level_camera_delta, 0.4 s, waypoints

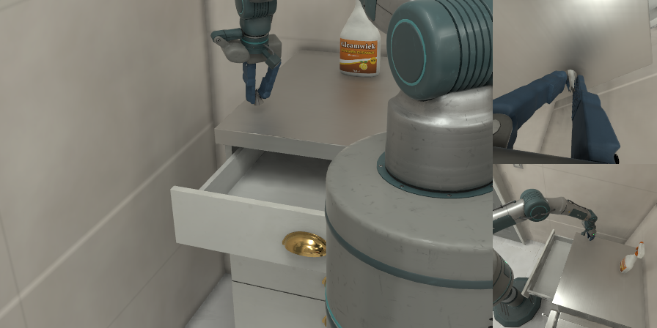R -17 651 1620, -6 98 20, -95 0 -33, 16. Camera 1556, -2 46 89, 100 5 0

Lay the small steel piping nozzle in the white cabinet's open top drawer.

R500467472500500500484
